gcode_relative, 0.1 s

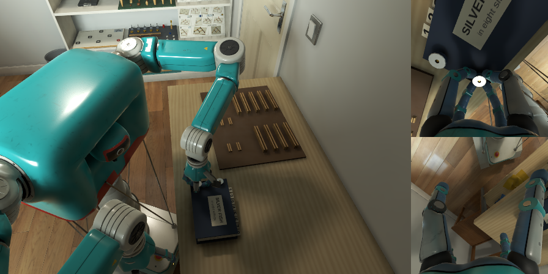R 321 -240 900, -1 -2 -100, 88 48 -2, 126, tips 0 -72 123, 95 0 110, 0 72 123, -95 0 110. L 351 56 817, -1 0 -100, 23 -97 0, 19, tips 0 16 123, 17 0 123, 0 -16 123, -16 0 123. Base. Camera 526 -369 1549, -22 64 -74, 94 33 0

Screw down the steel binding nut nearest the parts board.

T2 G91 G1 X0.1 Y0.0 Z0.5 A0.0 B0.0 C0.0 S4.1
T2 M100 (thumb) 0.0 6.6 3.6
T2 M100 (index) 9.5 0.0 5.5
T2 M100 (middle) 0.0 -10.3 6.0
T2 M100 (ring) -10.0 0.0 6.5
